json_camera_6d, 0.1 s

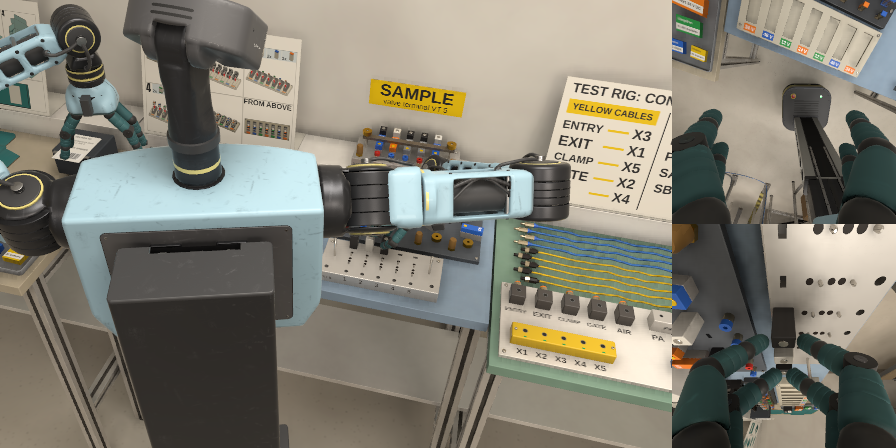R 99 23 1382, -52 56 64, -23 64 -74, 25, tips 19 -21 130, 19 20 131, -19 10 128, -19 -10 128. L -426 -143 1127, -4 75 66, 99 -4 11, 112, tips 19 66 131, 19 -66 131, -19 -66 131, -19 66 131. Base. Camera 992, 4 -75 -66
{"right": {"position": [0.099, 0.023, 1.382], "rotation": [0.822, 0.532, 0.205, -0.228, 0.636, -0.737], "gripper": 0.025, "thumb": [0.019, -0.021, 0.130], "index": [0.019, 0.020, 0.131], "middle": [-0.019, 0.010, 0.128], "ring": [-0.019, -0.010, 0.128]}, "left": {"position": [-0.426, -0.143, 1.127], "rotation": [-0.112, -0.657, 0.746, 0.993, -0.043, 0.112], "gripper": 0.112, "thumb": [0.019, 0.066, 0.131], "index": [0.019, -0.066, 0.131], "middle": [-0.019, -0.066, 0.131], "ring": [-0.019, 0.066, 0.131]}, "base": [0.000, 0.000, 0.000]}

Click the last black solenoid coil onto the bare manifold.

{"right": {"position": [0.100, 0.007, 1.370], "rotation": [0.822, 0.531, 0.205, -0.227, 0.636, -0.738], "gripper": 0.026, "thumb": [0.019, -0.021, 0.130], "index": [0.019, 0.022, 0.131], "middle": [-0.019, 0.019, 0.130], "ring": [-0.019, -0.019, 0.130]}, "left": {"position": [-0.426, -0.143, 1.127], "rotation": [-0.112, -0.657, 0.746, 0.993, -0.043, 0.111], "gripper": 0.112, "thumb": [0.019, 0.066, 0.131], "index": [0.019, -0.066, 0.131], "middle": [-0.019, -0.066, 0.131], "ring": [-0.019, 0.066, 0.131]}, "base": [0.000, 0.000, 0.000]}
